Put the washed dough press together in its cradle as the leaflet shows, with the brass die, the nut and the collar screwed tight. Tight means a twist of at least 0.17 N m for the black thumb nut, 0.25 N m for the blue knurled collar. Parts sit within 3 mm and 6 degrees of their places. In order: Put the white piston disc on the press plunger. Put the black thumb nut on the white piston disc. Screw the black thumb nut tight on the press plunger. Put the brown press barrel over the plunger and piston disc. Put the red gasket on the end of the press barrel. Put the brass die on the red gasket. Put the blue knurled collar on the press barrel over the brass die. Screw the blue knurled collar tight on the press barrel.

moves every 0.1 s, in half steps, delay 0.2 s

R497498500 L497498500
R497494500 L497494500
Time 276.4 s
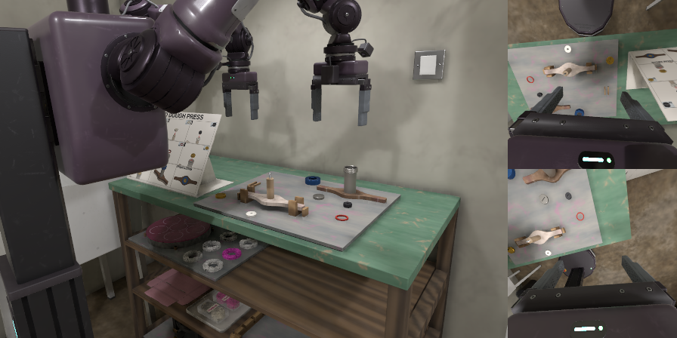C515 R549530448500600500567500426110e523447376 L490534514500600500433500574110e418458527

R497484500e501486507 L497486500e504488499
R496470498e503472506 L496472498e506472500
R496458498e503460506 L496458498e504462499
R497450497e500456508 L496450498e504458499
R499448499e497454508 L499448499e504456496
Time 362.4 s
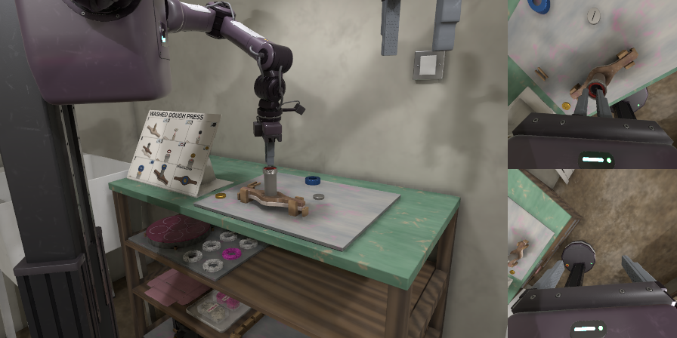C515 R555496371500600500515500401110e494414326 L510565498497599514515515402014e474462540

hold
hold
hold
hold
hold
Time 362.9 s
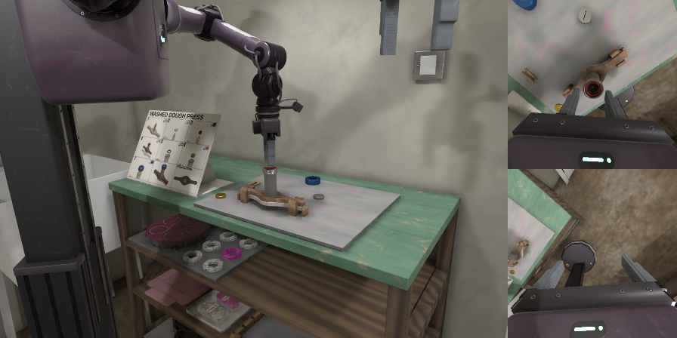C515 R555496371500600500515500401110e494414326 L511565497500600500515500401047e464463545

hold
L481492512500494500508
L461486524500486500500
L435500538500478500500
L417520548500472500500
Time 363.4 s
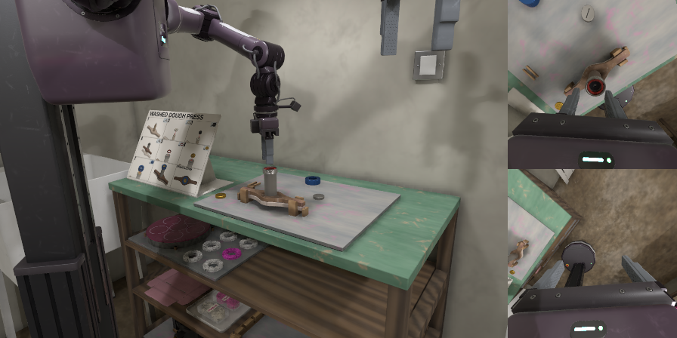C515 R555496371500600500515500401110e494414326 L509564498500600500517500401047e462463545

L412536551500470500500
L415546554500470500500
L420554551500468500500
L423562545502468500500
L429568539502470500500
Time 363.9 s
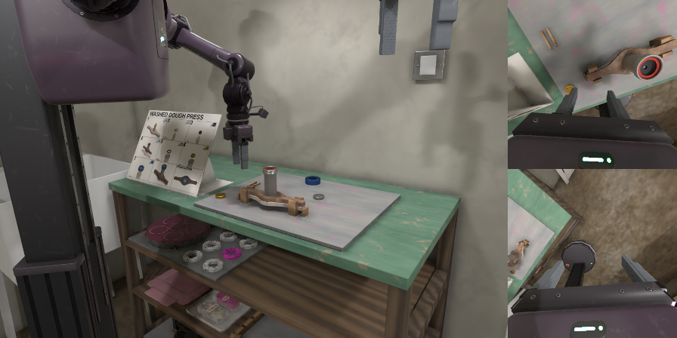C515 R554496371500600500515500401110e494414326 L486572512500600499544499410055e435467550

L436568534500472500500e476496498
L455560524500478500500e501496502
L476548513500484498500e521502505
L491530504500490498500
L494514499
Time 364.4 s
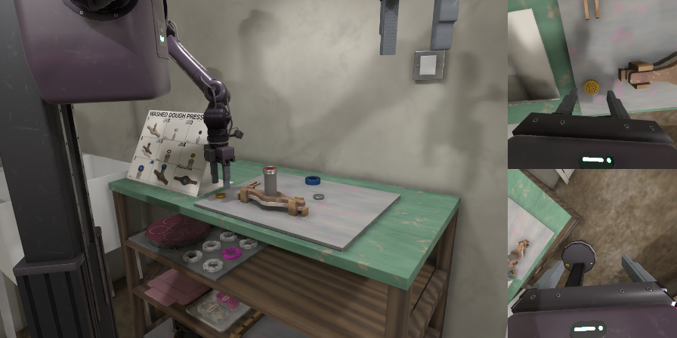C515 R555496371500600500515500401110e494414326 L470590522500600500565500424055e424467549

L497504495
hold
hold
hold
hold
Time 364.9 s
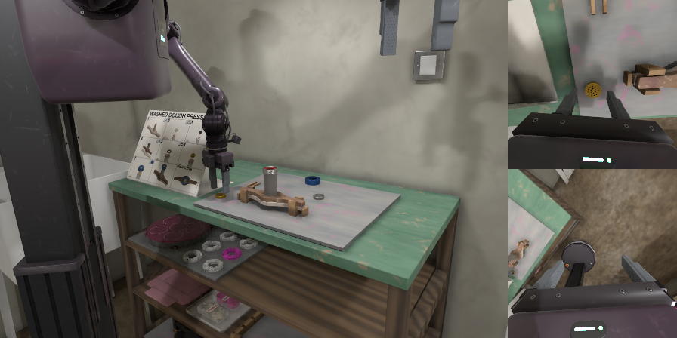C515 R555496371500600500515500401110e494414326 L470593522500600500568500426055e427468549

hold
hold
L500498498
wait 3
L499510496
L498520491500500500474
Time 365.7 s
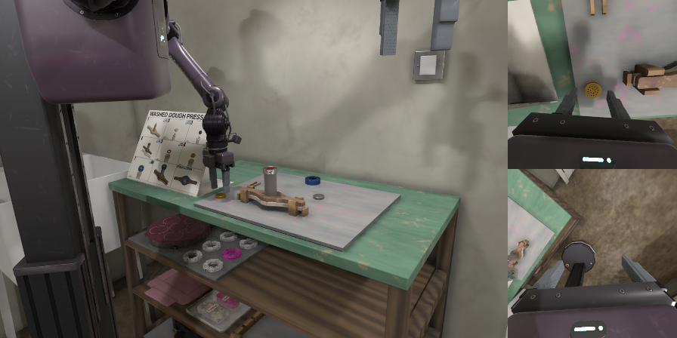C515 R555496371500600500515500401110e494414326 L470593522500600500568500426055e427468549

L497520495
L499514498
L499508498
hold
hold
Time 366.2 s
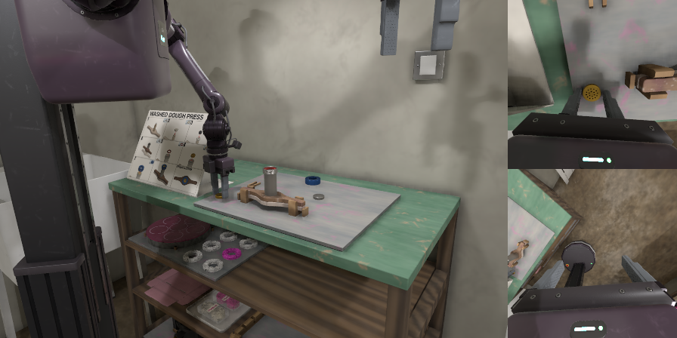C515 R555496371500600500515500401110e494414326 L470598521500600500568500426041e431469549

hold
L498500500500500500493
L498500500500500500504
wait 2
L500478498
L505452495500498500500
L520430484500494500500
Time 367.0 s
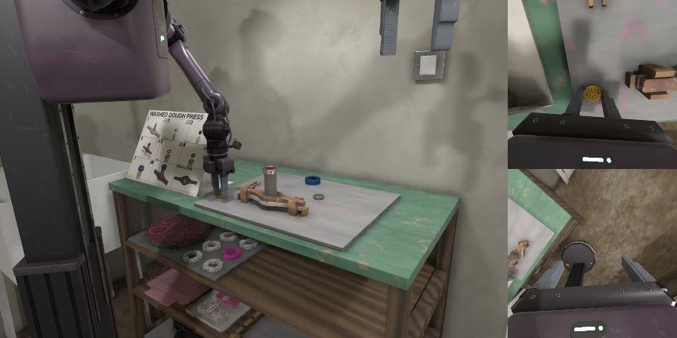C515 R555496371500600500515500401110e494414326 L470598521500600500568500426034e432469549

L535418473502494500500
L552418465502494500500
L563428460500494500500
L572438456500494502500
L575446454500494502500
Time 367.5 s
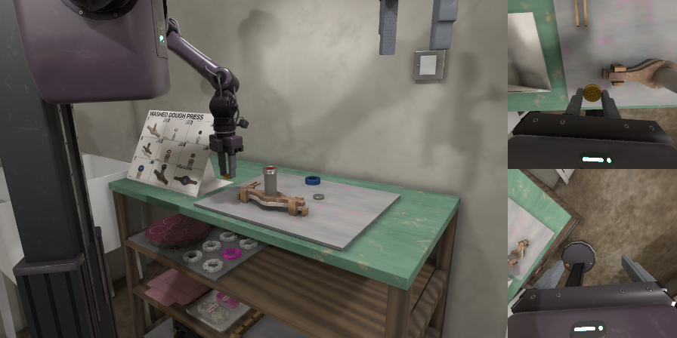C515 R554496371500600500515500401110e494414326 L478580516501600500571500429034e426467549

L575452452500494500500
L574460450500494500500
L571470451500494500500
L568480457500494498500
L551496467
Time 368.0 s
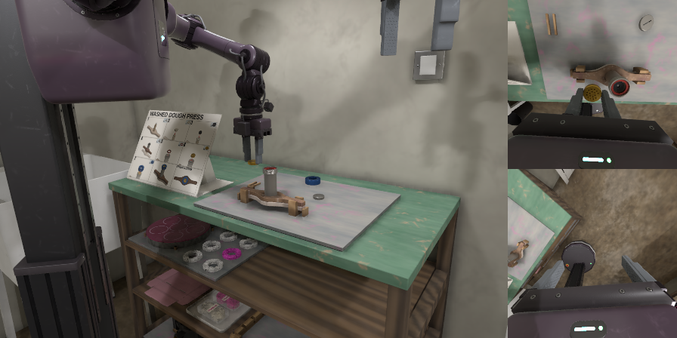C515 R555496371500600500515500401110e494414326 L501565503500600500575500434034e448468549

L532510479500498500500
L513514491
L500510498
hold
hold
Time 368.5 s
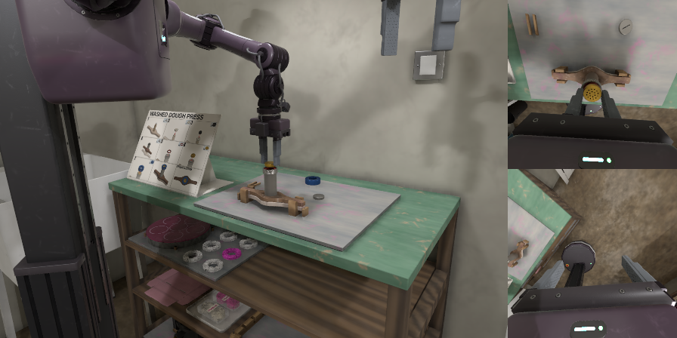C515 R555496371500600500515500401110e494414326 L511566496500600500577500436034e463469545

hold
hold
hold
hold
hold
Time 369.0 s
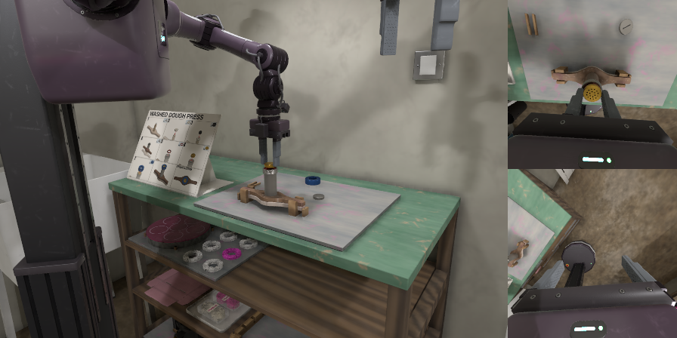C515 R555496371500600500515500401110e494414326 L511566496500600500577500436034e463469545

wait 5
L496500501
L494502501
hold
hold
hold
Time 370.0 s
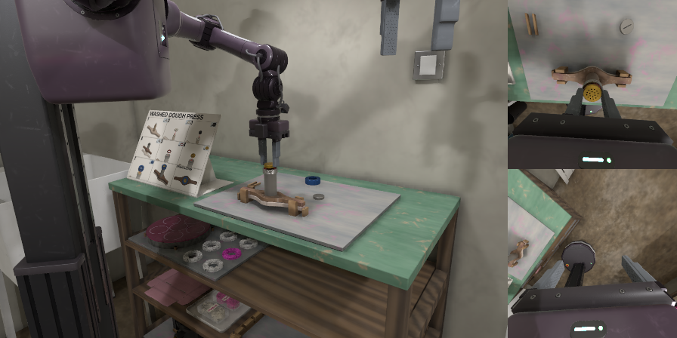C515 R555496371500600500515500401110e494414326 L511567497500600500577500436034e463470545

hold
L496500499
L496502499
L496506499500500500514
L498506500500500500512
L498506500
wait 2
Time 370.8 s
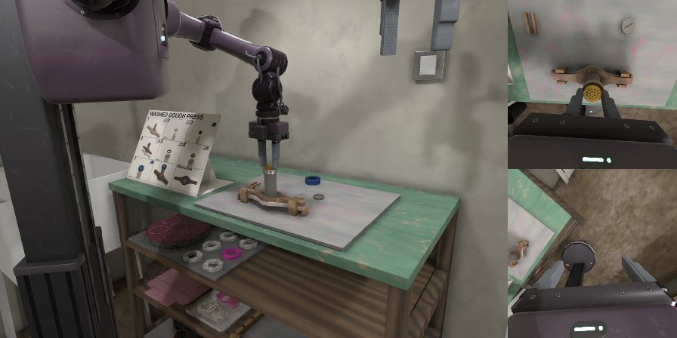C515 R555496371500600500515500401110e494414326 L510568497500600500577500436034e463470545

hold
hold
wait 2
L501484502500496500528
L506472510500488500500
L522478536500476500500
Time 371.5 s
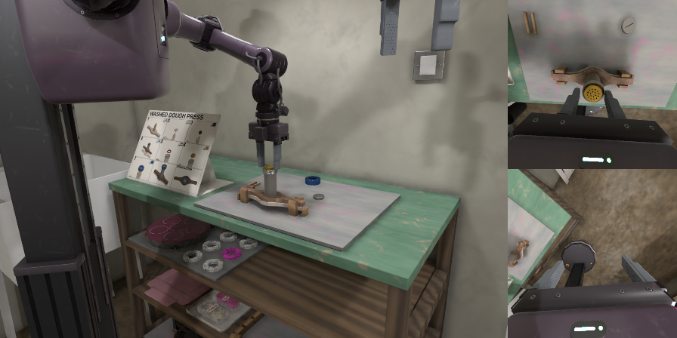C515 R555496371500600500515500401110e494414326 L510568497500600500577500437046e463470545

L541492561500464500500
L554506577500454500500
L559516582500450500500
L559522580500450498500
L560524578502450499500
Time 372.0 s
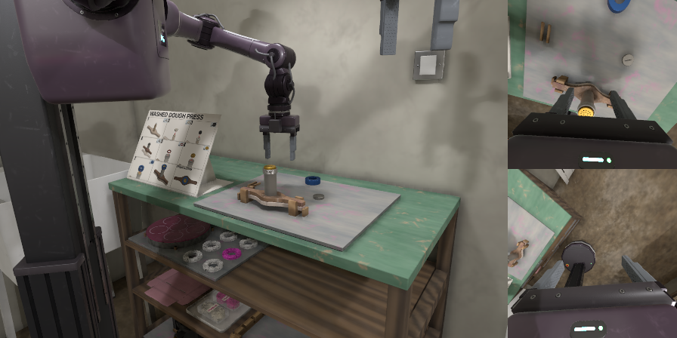C515 R555496371500600500515500401110e494414326 L520566511500600500593500464074e461469546

L557526579502450500500
L559528580500448500500
L558536577500448498500
L557544573502450499500
L550548567502454499500
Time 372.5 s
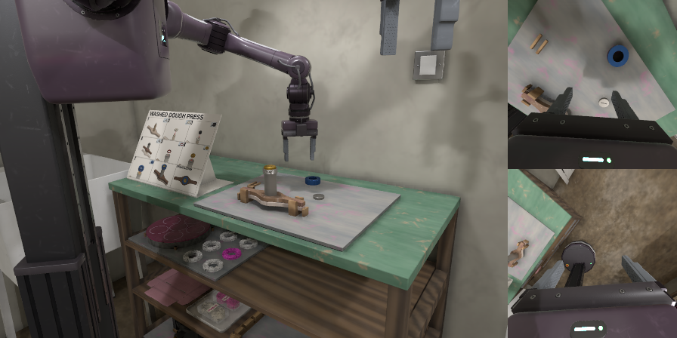C515 R555496371500600500515500401110e494414326 L538574534499600499599501513074e469473542

L539550559502458500500
L527546541502466499500
L514540520502474499500
L502528507500484498500
L498516500
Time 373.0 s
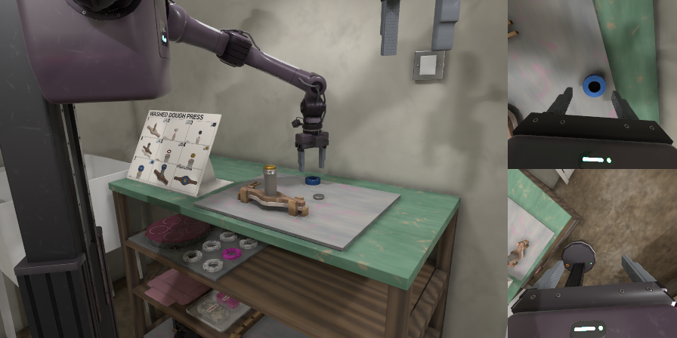C515 R555496371500600500515500401110e494414325 L549588550500600500587500550074e485483529

hold
L497500497502500500500
hold
L497498497
hold
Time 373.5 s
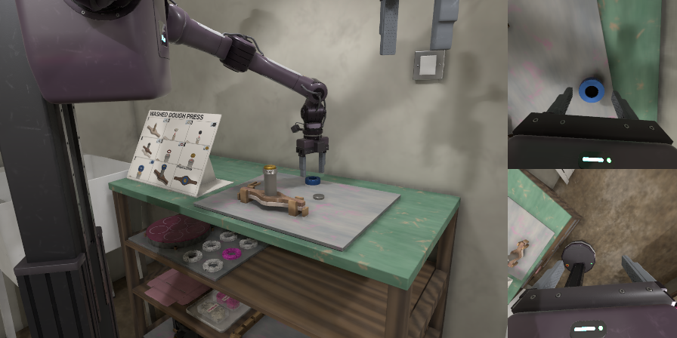C515 R555496371500600500515500401110e494414325 L550591551500600500584500554074e488487525

hold
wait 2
L495496495
L493496494
hold
L495496497
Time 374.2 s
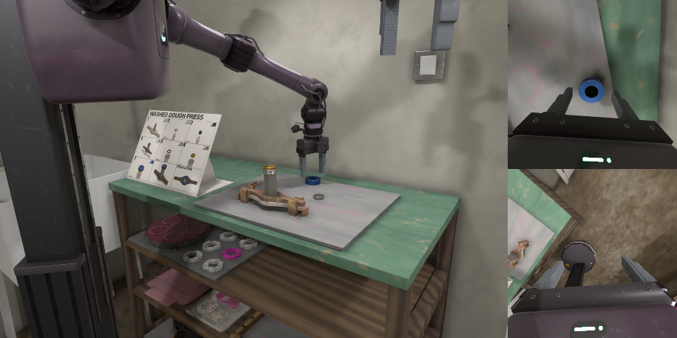C515 R555496371500600500515500401110e494414325 L550591551500600500584500554074e488487525

hold
hold
L497508497
L497518495e518512477
L498524491e519514472
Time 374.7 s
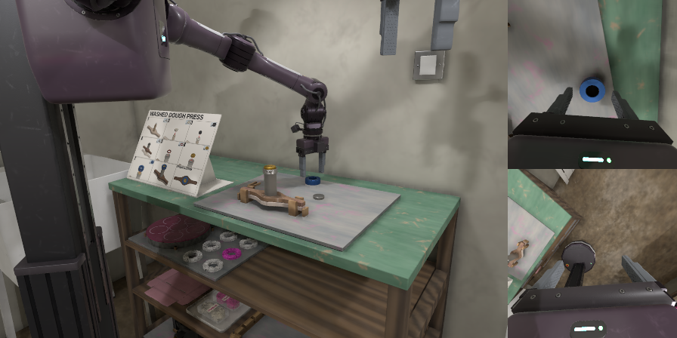C515 R555496371500600500515500401110e494414325 L549591550500600500584500554074e488486526

L498522493500500500460e519520465
L495516495500500500460e516522469
L495510497500500500460e510516476
Le509508481
L495496497500500498460
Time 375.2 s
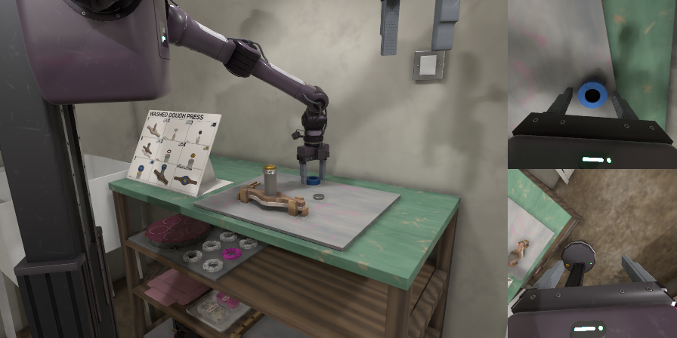C515 R555496371500600500515500401110e494414326 L550598550500600500584500554067e491490520

L495496497500500498490
L494496499500500500490
L495496497500500500490
hold
hold
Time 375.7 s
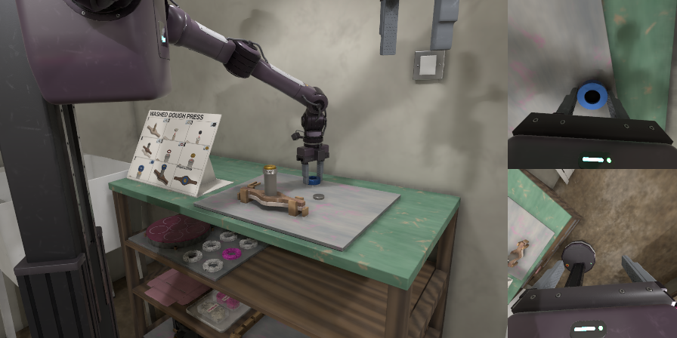C515 R555496371500600500515500401110e494414325 L550598550500600500584500554053e491491520

hold
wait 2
L488482489500492500500
L480468479500484500500
L469456466500472500500e451480558
L460448453500464502500
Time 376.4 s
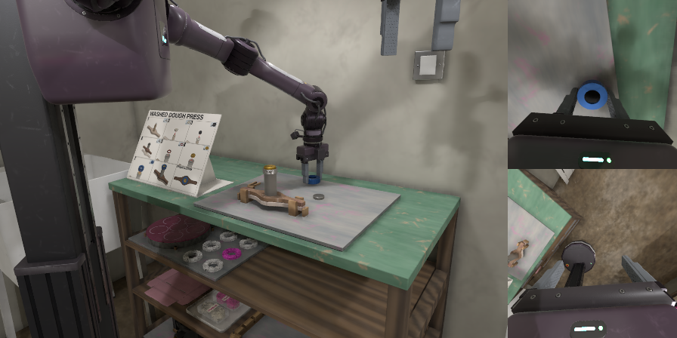C515 R555496371500600500515500401110e494414325 L549597549500600500583500556053e489489523

L453442446500456500500
L449438437498450500500
L445438429498448501500
L444444425500446502500
L443448421500444502500
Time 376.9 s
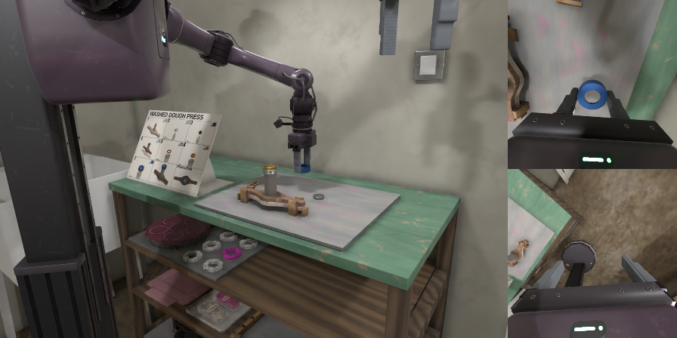C515 R555496371500600500515500401110e494414325 L539583537501600501557499582053e471482539

L443450421498446501500
L443452421498446501500
L441454420498446501500e490476508
L441458420498446501500e499468506
L441464420500448502500e505472503
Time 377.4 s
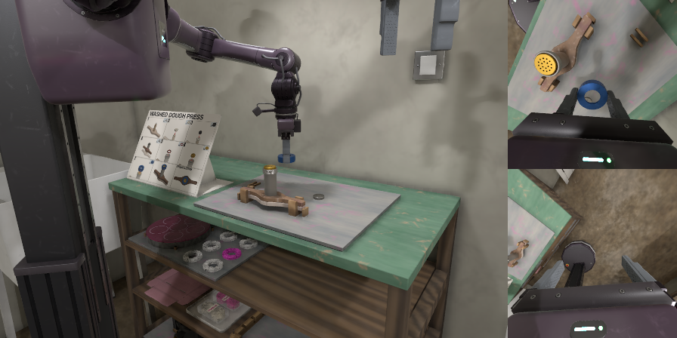C515 R555496371500600500515500401110e494414326 L524568516500600501509499600053e460479545

L448482432500456502500e513480499
L466506453500468502500e515492497
L481518475498480501500e514506493
L492518490498490500500
L497512497
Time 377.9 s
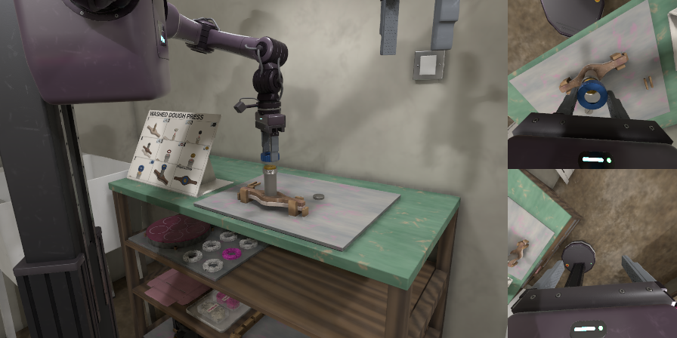C515 R555496371500600500515500401110e494414326 L511562498500600501464499593053e460472546

hold
hold
hold
hold
hold
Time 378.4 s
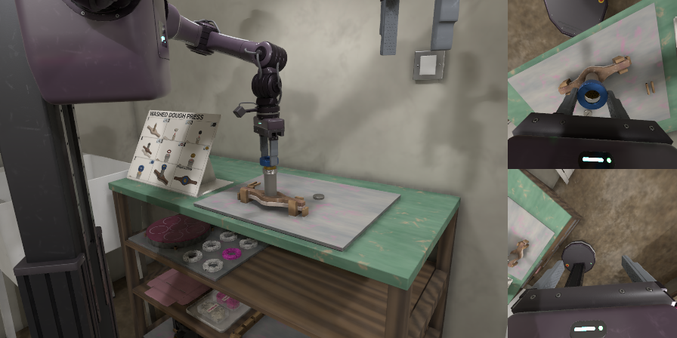C515 R555496371500600500515500401110e494414326 L510565497500600500462500592053e460473546

hold
L502500500
hold
hold
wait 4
L497500497
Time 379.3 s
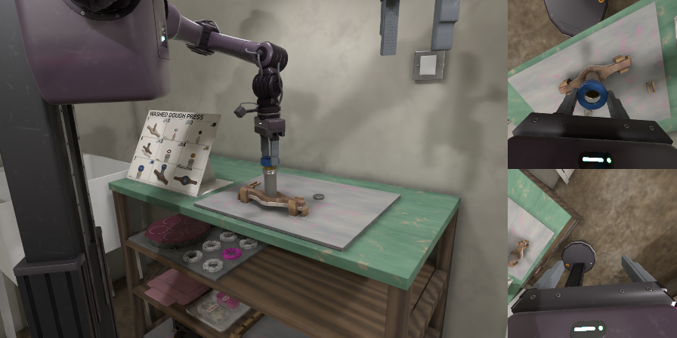C515 R555496371500600500515500401110e494414326 L511565497500600500462500592053e460473546

L497502497
L497508497
L498512500
L498514500
L498512500
L498508500
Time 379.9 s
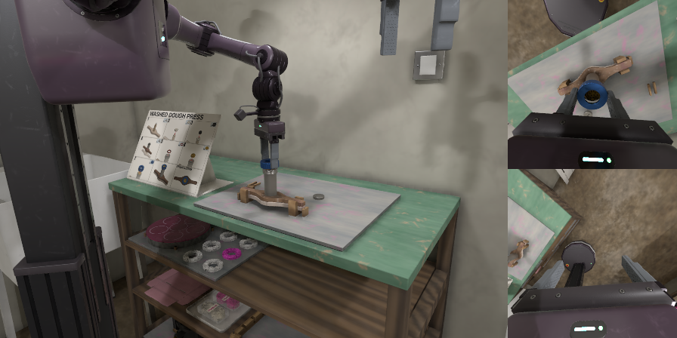C515 R555496371500600500515500401110e494414326 L511567497500600500462500592053e460474545

hold
hold
L498502500500544500500
L498502500500588500500
L499502498500602500500
L497504497500604500500e511494496
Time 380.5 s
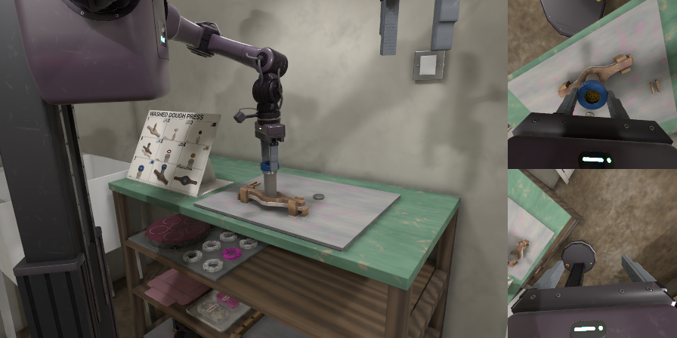C515 R555496371500600500515500401110e494414326 L511569497500600500475500597053e461475545

L496504499500606500500
L496504499500606500500
L496504499500606500500
L496504499500606500500
L498504500500606500500e509494498
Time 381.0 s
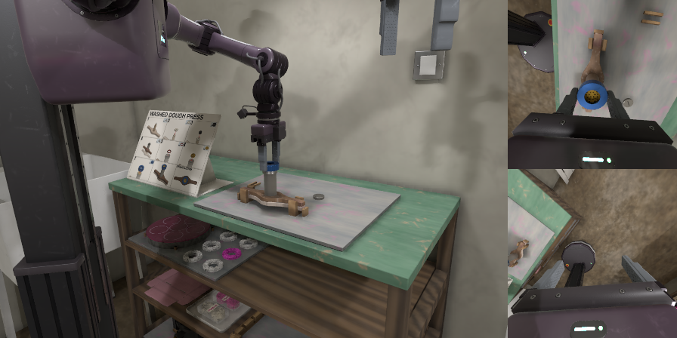C515 R555496371500600500515500401110e494414326 L511569497500600500567500575053e462473545

L498504500500606500500
L499504498500606500500
L499504498500606500500e509494498
L499504498500606500500
L499504498500606500500
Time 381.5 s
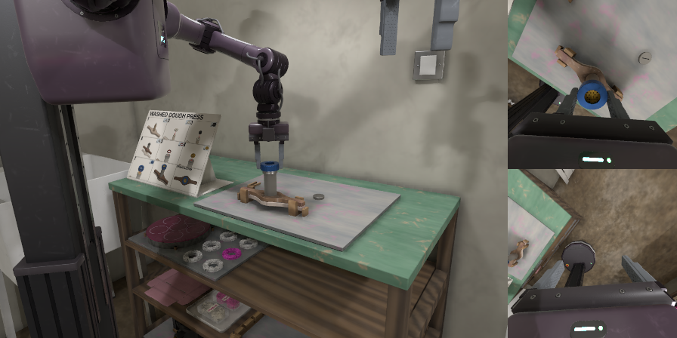C515 R555496371500600500515500401110e494414326 L511569497500600500599500484053e463472545

L499504498498604500500
L499504498498604500500e507492498
L499504498500606500500
L499504498500606500500
L499504498498606500500
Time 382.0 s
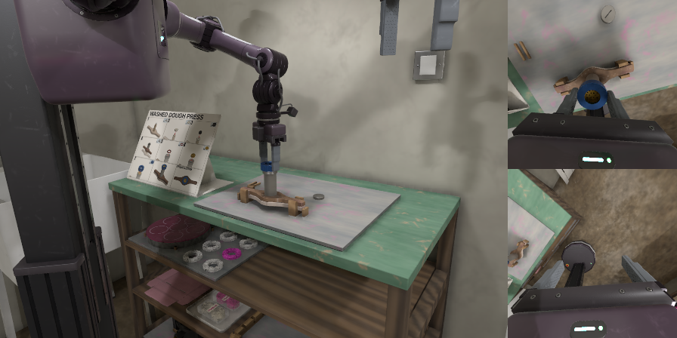C515 R555496371500600500515500401110e494414326 L510569497500600500540500409053e463470545

L499504498498606500500
L499504498500606500500e511488496
L499504498500606500500
L499504498500606502500
L499504498500606502500
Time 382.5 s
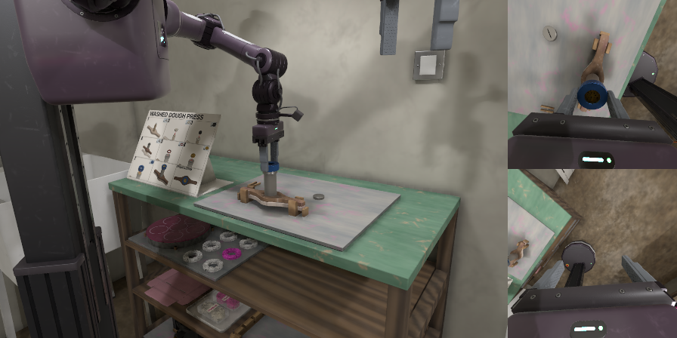C515 R555496371500600500515500401110e494414326 L510569497500600500445501417053e464468545

L499504498500606500500
L499504498500606500514
L499504498500606502510e514490495
L499504498500598502500
L497504497500562500500
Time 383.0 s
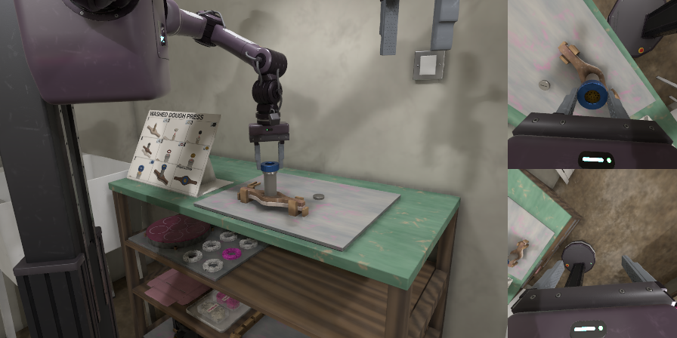C515 R555496371500600500515500401110e494414326 L510569497500600501400500502053e465467544

hold
hold
hold
hold
L498498500
